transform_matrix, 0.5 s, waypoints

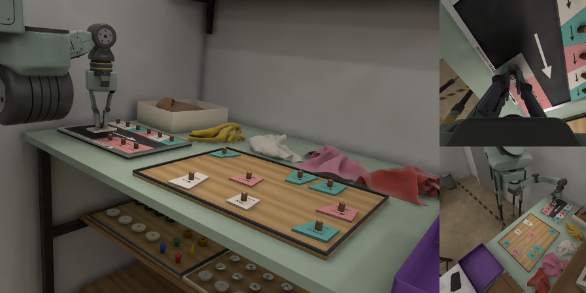R 404 428 66, 1 -1 -100, 100 -1 1, 10. Base. Camera 248 -711 319, 43 86 -26, 90 -42 9
matrix: 0.010 1.000 0.008 0.404 1.000 -0.010 -0.008 0.428 -0.008 0.008 -1.000 0.066; gripper: 0.010
base: 0.000 0.000 0.000

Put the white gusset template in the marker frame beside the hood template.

matrix: 0.009 1.000 0.004 0.401 1.000 -0.009 0.000 0.439 0.000 0.004 -1.000 0.047; gripper: 0.007
